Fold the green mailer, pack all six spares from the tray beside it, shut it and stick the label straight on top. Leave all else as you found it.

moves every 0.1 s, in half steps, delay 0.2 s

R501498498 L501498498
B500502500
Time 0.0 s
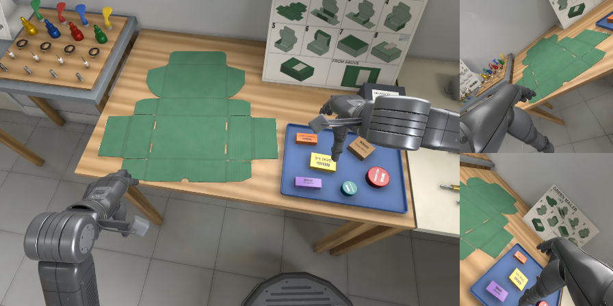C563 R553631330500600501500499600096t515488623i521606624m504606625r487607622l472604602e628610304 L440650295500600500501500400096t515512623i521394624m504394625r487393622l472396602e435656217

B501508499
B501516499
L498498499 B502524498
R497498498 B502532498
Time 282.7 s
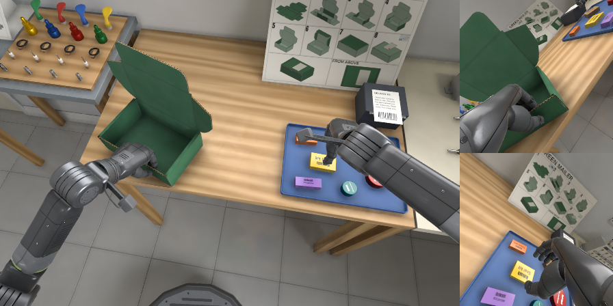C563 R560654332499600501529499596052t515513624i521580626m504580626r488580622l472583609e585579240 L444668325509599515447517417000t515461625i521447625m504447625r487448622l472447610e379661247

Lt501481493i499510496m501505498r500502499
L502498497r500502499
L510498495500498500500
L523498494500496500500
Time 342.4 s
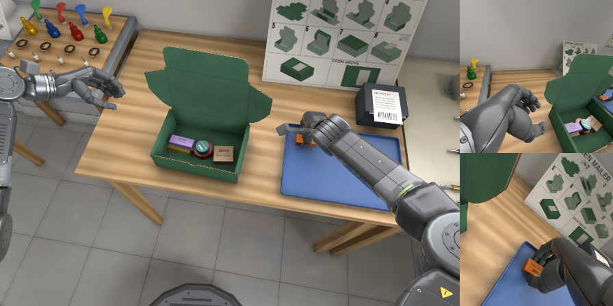C563 R552675352499600501514499599024t516526625i521565625m504566625r487564622l473565610e573596258 L425639362570569482475500403030t515476624i521431625m504431625r488430622l473429609e376633274

Ri499489497m500496498
R498494499t500517495
R499482497i500488497m500495499
R499464497
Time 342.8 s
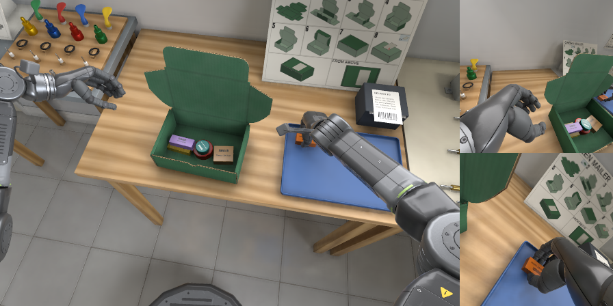C563 R552675352499600501514499599023t516528624i520566626m504566625r487565622l473563609e573596258 L425639362570569482475500403030t515476624i521431625m504431625r488430622l473429609e376633274

R499448494e506472494
R494436491
R482430479
R467434467
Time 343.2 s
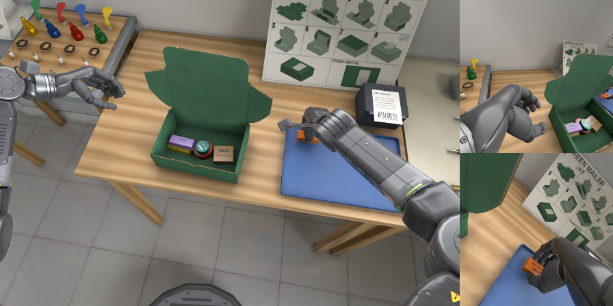C563 R552667351499600501514499599023t516528624i521566626m504566625r487565622l473563609e575591257 L425639362570569482475500403030t515476624i521431625m504431625r488430622l473429609e376633274

R453444455500498500500
R444460450
R435472449498498499500t499517495e503478492
R429480452498498499500 Le502500501
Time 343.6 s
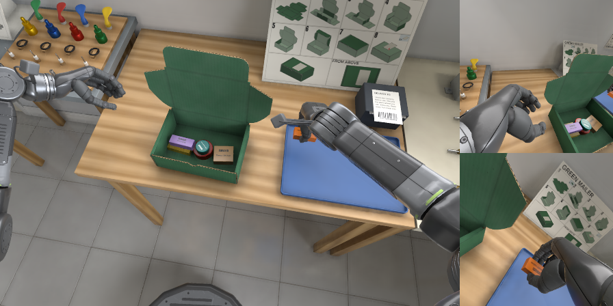C563 R544656344499600501514499599023t516528624i521566626m504566625r487565622l473562609e578586252 L425639362570569482475500403030t515476624i521431625m504431625r488430622l473429609e376633274

R424482463500496500500e487484513
R421492471
R419484486500494500500
R416492486498492499500
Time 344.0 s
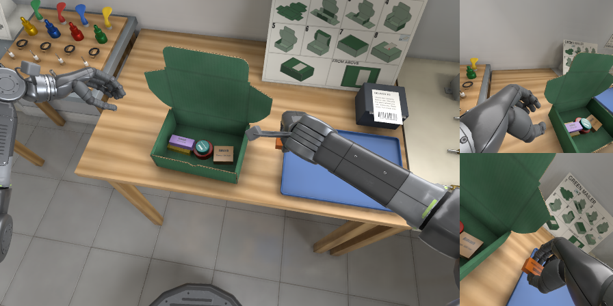C563 R529653337500600502512499599023t515528624i521566626m504566625r487565622l473562609e577583253 L425639362570569482475500403030t515476624i521431625m504431625r488430622l473429609e377633274

R416492493500492500500
R417492496500494500500e459490538
R417496503499496502500
R416498508500496500500
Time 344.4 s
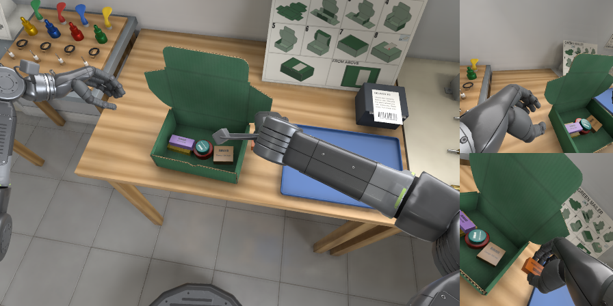C563 R513652336500600501507499600023t515528624i521566626m504566625r487565622l473562609e570582261 L425639362570569482475500403030t515476624i521431625m504431625r488430622l473429609e377633274

R422504514
R428514515t498517495i500489497r501497499e443506540
R444540514500498500500
R459562512
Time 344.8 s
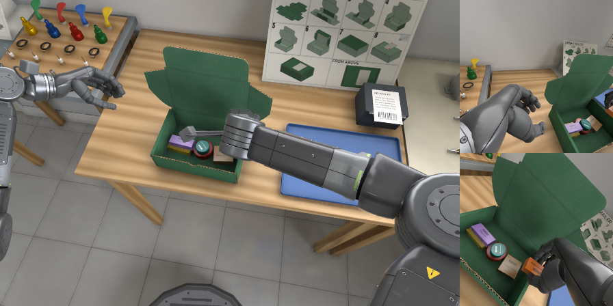C563 R497653339500600501505499600023t515528624i521566626m504566625r487565622l473562609e559583269 L424639362570569482475500403030t515476624i521431625m504431625r488430622l473429609e377633274

R480570506
R493560503e482534512
R500542500
R501524498
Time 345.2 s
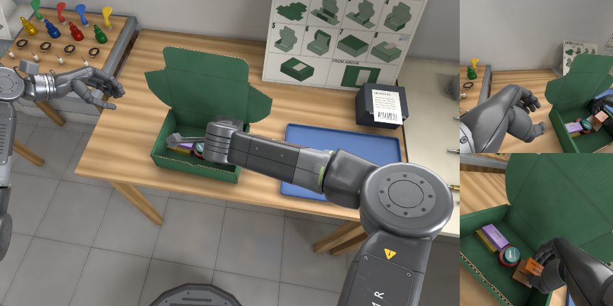C563 R492666341500600500505500600023t515528624i521565626m504566625r488565622l473562609e553589274 L424639362570569482475500403030t515476624i521431625m504431625r488430622l473429609e376633274

R499514497
R501510498
R501508498
hold
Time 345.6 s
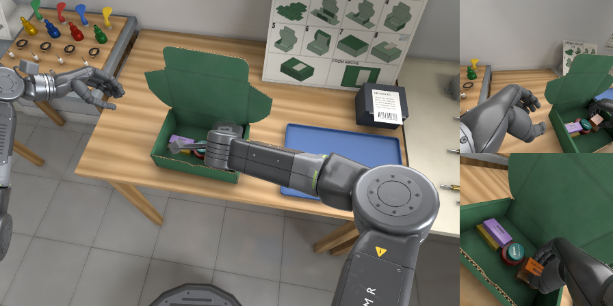C563 R492670341500600501504499600023t515528624i521565626m504566625r488565622l473562609e552592274 L424639362570569482475500403030t515476624i521431625m504431625r488430622l473429609e376633274

hold
Rt500509498i500495499m500498499r500498499
Rt501500500i500500501m500500501r500500501
Rt500499500i500501500m500501500r500501500l500501500
Rt500499500i500502500m500502500r500502500l500502500
Rt500499499i500502499m500503499r500503500l500503500
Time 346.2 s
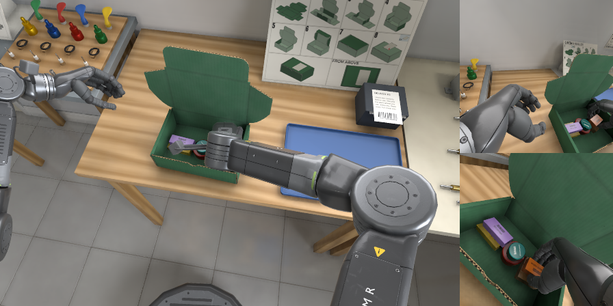C563 R492670341500600501505499600026t515526625i521566626m504566626r488566622l473563609e552592274 L424639362570569482475500403030t515476624i521431625m504431625r488430622l473429609e376633274

Rt500498500i500503500m500503500r500503500l500504500
Rt500495500i500505500m500505500r500506500l500509500
Rt500496500l500509500
hold
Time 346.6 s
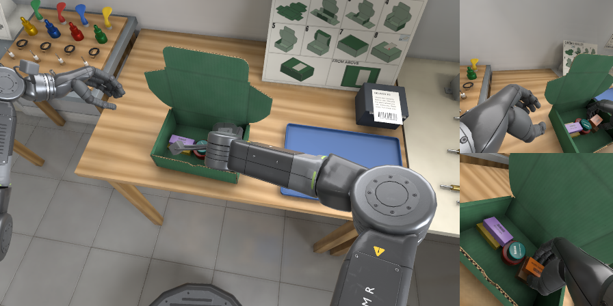C563 R492671341500600501505499600032t515523624i521570626m504570625r488570622l473568610e552592274 L424639362570569482475500403030t515476624i521431625m504431625r488430622l473429609e376633274

hold
R501490498
R499476497
R499458497
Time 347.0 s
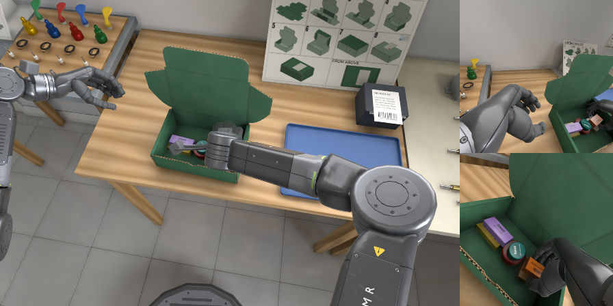C563 R492671341500600501505499600037t515521624i522573626m504573625r488573622l473574610e552592274 L424639362570569482475500403030t515476624i521431625m504431625r488430622l473429609e376633274

R499446497501502503500e505468496
R509434494500502504500
R525428487499504509500
R544432483501506513500
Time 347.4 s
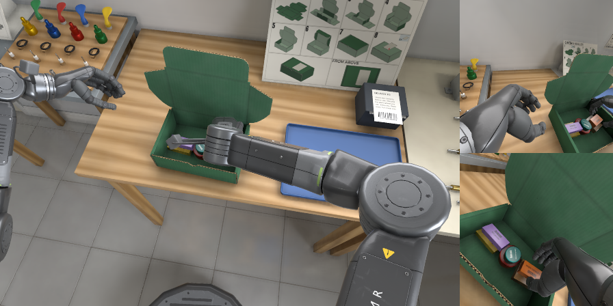C563 R492663341499600501505499600037t515521624i522573626m504573625r488573622l473575610e553589273 L424639362570569482475500403030t515476624i521431625m504431625r488430622l473429609e376633274

R559444483502510518500
R570460481502512523500e576494442
R578470479502512527500
R583476478503514528500 L502496504500498500500
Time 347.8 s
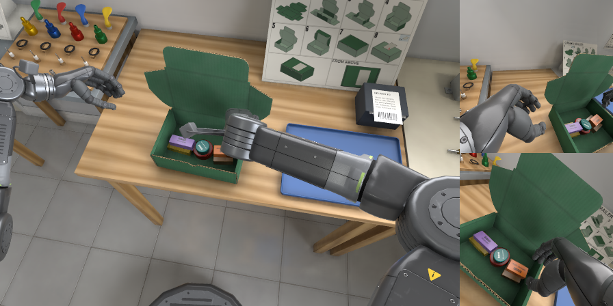C563 R502650337487599503512499599037t515521624i522573626m504573625r488573622l473575610e566583264 L424639362570569482475500403030t515476624i521431625m504431625r488430622l473429609e376633274

R585484479503514528500 L505496515499496502500
R582482487504514527500 L509490530501492503500
R577480495506514528500e550510434 L513488542501490503500
R568476506506514528500 L516488546502488501500
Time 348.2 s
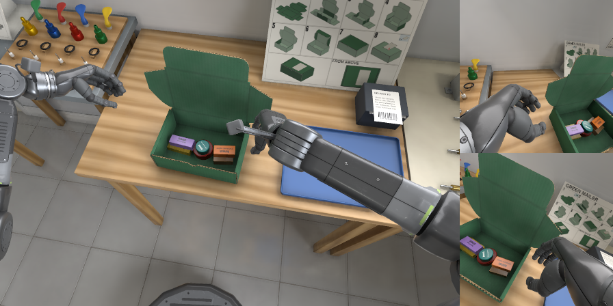C563 R518646334469595508521499598037t515521624i522573626m504573625r488573622l473575610e581586248 L425638365570570484478500403030t515476624i521431625m504431625r488430622l473429609e378631276

R567474515508516529500 L519490548502486501500
R561472523509516527500 L522488543501484503500
R554476527509516527500 L526492533501484503500
R535478534507516526500 L526494522501486503500
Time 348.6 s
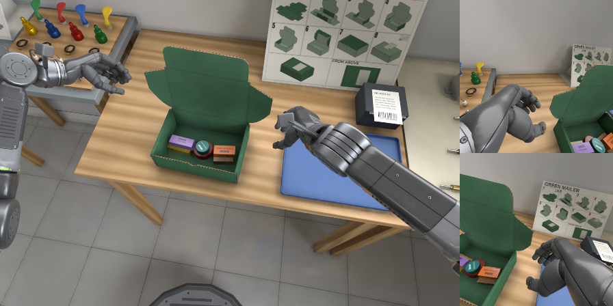C563 R530641336453587517531499595037t515521624i522573626m504573625r488573622l473575610e587589238 L429637375570571490486500401030t515476624i521431625m504431625r488430622l473429609e384626281

R515476543509516527500 L529496514501486503500
R487480549509514523500 L531496508502490501500
R465486554509514520500 L535500501502494501500
R450492551506510513500e469502551 L540504497
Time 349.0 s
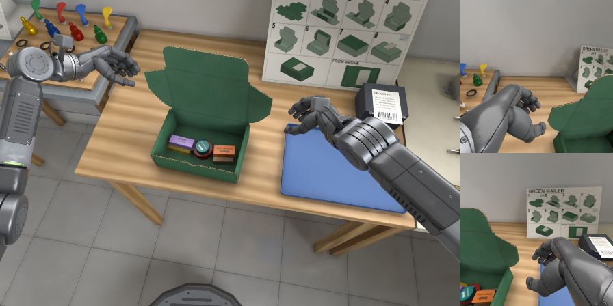C563 R534637345441576527541500591037t515521624i522573626m504573625r488573622l473575610e587590239 L435636379569572496495500400030t515476624i521431625m504431625r488430622l473429609e388625282

R445500541503506507500 L540506493
R453502525 L530504491
R466504512 L520502491
R478500505 L510498492
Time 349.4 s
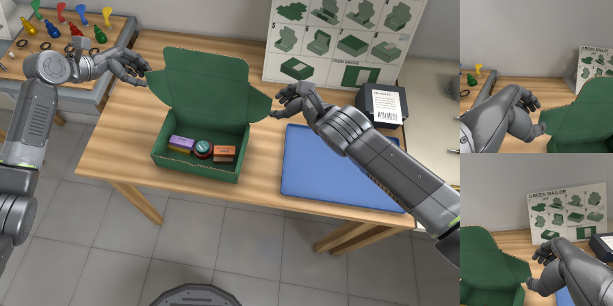C563 R525637354438572531545501589037t515521624i522573626m504573625r488573622l473575610e582591248 L443637378569572497496500400030t515476624i521431625m504431625r488430622l473429609e391626282

R484502502 L510498492
R488502500 L507500493
hold
hold
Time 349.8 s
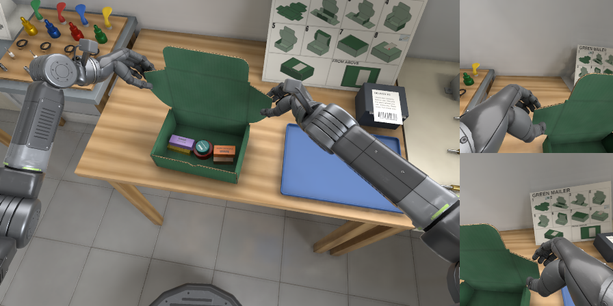C563 R522638355438572531545500589037t515521624i522573626m504573625r488573622l473575610e580592250 L445638377569572497496500400030t515476624i521431625m504431625r488430622l473429609e392628281

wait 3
L495498497
hold
L495498497
hold
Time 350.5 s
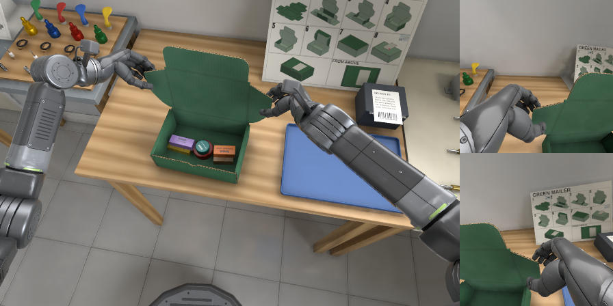C563 R522638355438572531545500589037t515521624i522573626m504573625r488573622l473575610e580592250 L445638377569572497496500400030t515476624i521431625m504431625r488430622l473429609e391628281

hold
R492498502t500506500i499493499m500495500r500494500l499496500 L497496498t500495500i500505500m500504500r500505500l500505500
R486498503 L496496500500502500500
R486498503i500494500m500495500r500494500l500496500 Li500505500m500504500r500505500l500505500
Rt500504500i500496500m500495500r500494500l500495500 L498496499t500496500i500505500m499504500r500505500l500505500
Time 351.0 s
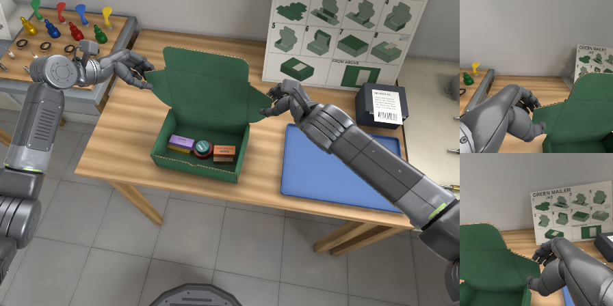C563 R520638356438572531545500589028t515525624i521567625m504569625r488569622l472572610e579592251 L445638377569572497496500400023t515472624i521434626m505434625r488434622l473432609e391628281

Rt500504500i500496500m500495500r500494500l500495500 Li500505500m499504500r500505500l500505500
Rt500504500i500495500m500495500r500494500l500494500 Lt500497500i500506500m500504500r500505500l500505500
Rt500504500i500495500m500495500r500494500l500494500 Lt500497500i500506500m500505500r500505500l500505500
Rt500504500i500495500m500495500r500494500l500494500 Lt500497500i500506500m500505500r500505500l500505500
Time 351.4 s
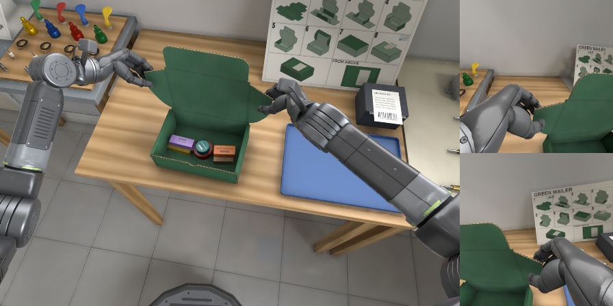C563 R520638356438572531545500589018t515530624i521562625m504563625r488562622l472566610e579592251 L445637377569572497495500400014t515468624i521440626m504439625r488440622l473438609e392627281

Rt500504500i500495500m500495500r500494499l500494500 Lt500496500i500506500m500505500r500505500l500505500
Rt500504500i500495500m500495500r500494499l500494500 Lt500496500i500506499m500505500r500505500l500505500
Rt500504500i500495500m500495500r500495500l500494500 Lt500496500m500505500r500504500l500504500
Rt500504500i500494500m500495500l500495500 Lt500496500i500502500m500504500
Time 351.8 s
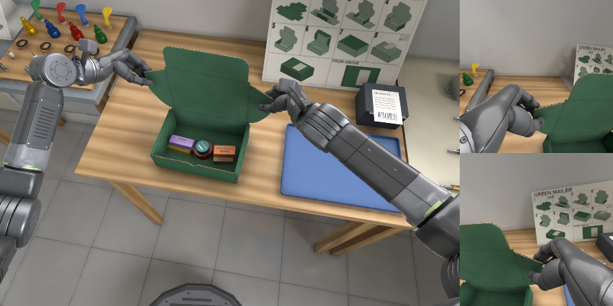C563 R520638356438572531545500589007t515534624i521556626m504557625r488554621l472558610e579592251 L445637377569572497495500400003t515464624i521448626m504445625r487446622l472445609e392627281

Rt500505500m500495500 Lt500497499i500502499m500500499r500505500l500505500
Rt500501500i500498499m500499500 Lt501491497i499505498m500501499l500504500
Rt500506498i500496498m501499499r500498499l500496499 Lt501486495i499508497m501503498
Rt501511496i499494497m501498498
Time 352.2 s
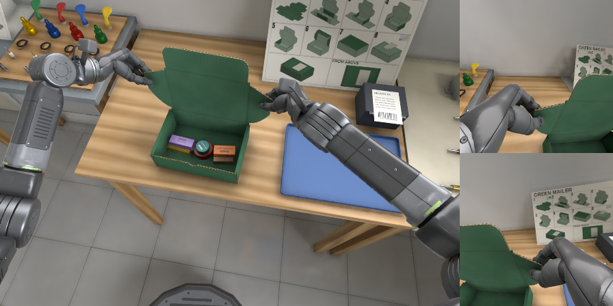C563 R520638356438572531545500589000t515537625i521552626m504552626r488551622l472553610e579592251 L445637377569572497495500400000t515463624i521449625m504446625r487452622l472450609e392627281

Rt502516494i499493497m500497498r500498499 Li499508497m500505498r501503498
Ri499494497 Lt502487495i499508497
Ri500494497
R497498498t501514495 Lr500501500
hold
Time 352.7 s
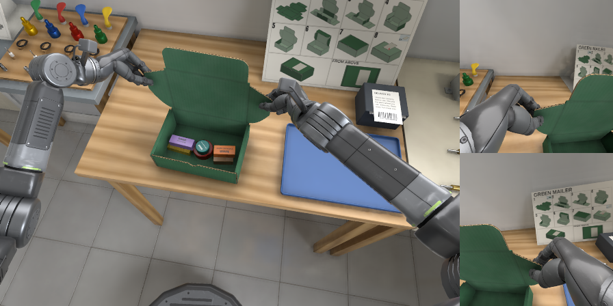C563 R520638356438572531545500589000t515537624i521550626m504551624r487550621l472549609e579592251 L445637377569572497495500400000t515462624i521450626m503447625r488453621l472451609e392627281

hold
R495498492500502500500 L497498493500496500500
R495498490500506500500 L496496488500492500500
R493498486500512500500 L496496481500488500500
R491498485500516500500 L498496477501484498500
R489498481500518500500 L497496475501482498500
R487498480500520500500 L500494474498482499500
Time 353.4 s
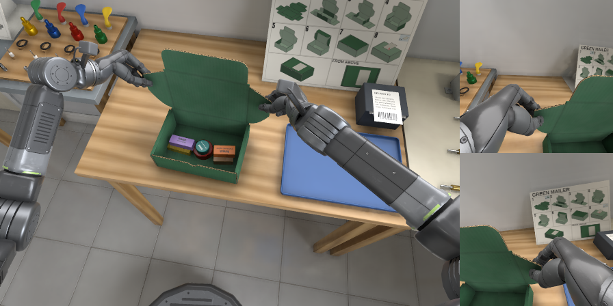C563 R519638354440572535550500587000t515537624i521550625m504551624r487550621l472549609e580593251 L444637375569573501501500400000t515462624i521450625m503447625r488453621l472451609e389632279

R486498481500520500500e494502506 L503496473498480499500
R485498483500520500500 L506496473498480499500
R482498484500518500500 L507496474501480498500
R480500483500518500500 L510498473499482497500e496526488
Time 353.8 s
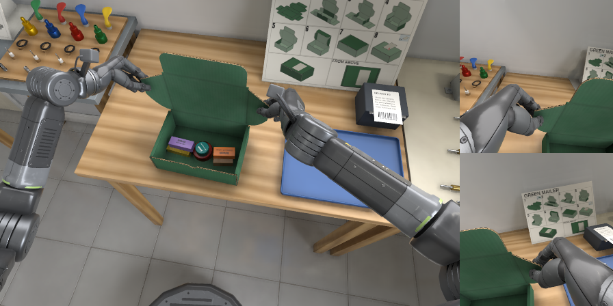C563 R518638351445572542561500579000t515537624i521550625m504551624r487551622l472549609e580594251 L444637371568573510515500401000t515462624i521450626m503447625r487453622l472451609e387637274

R479498484500520500500 L512498474499482497500
R478498483500520500500 L514498475499482497500
R476498485502518501500e481498521 L515496476501480498500
R475500486502518501500 L516498475501480498500
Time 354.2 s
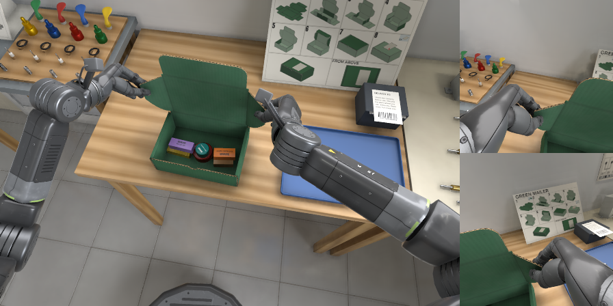C563 R517638349452572550572500569000t515537624i521550626m504551624r487550621l472549609e578596253 L444637367566573519528500404000t515462624i521449626m503447625r487453621l472451609e386641272

R475500486500518500500 L518498476499482497500t502488496i499510496
R474500488500518500500 L517498478499482497500r500499501
R473500487500518500500 L517500480498482499500
R472500489500518500500t501515495i499492497m501500500 L517500480500482500500
